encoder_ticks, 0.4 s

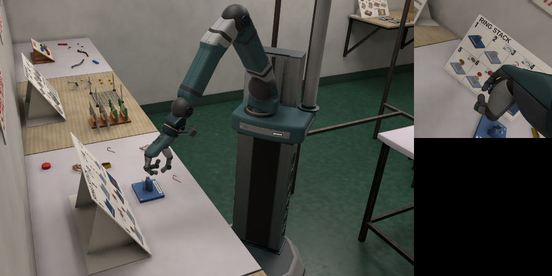R joints 22 25 119 -2 17, 571 -182 163, 11 15 -98, 81 -59 0, 3, tips 18 34 106, 18 60 107, 6 44 74. Torso joints 705. Base. Camera 1541 435 916, -80 -37 -47, -42 91 2
2301,2336,3396,2021,2244,3,18,34,106,18,60,107,6,44,74,705,0,0,2048

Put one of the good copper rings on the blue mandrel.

2321,2345,3393,2015,2242,3,17,34,106,18,60,108,6,44,75,705,0,0,2048
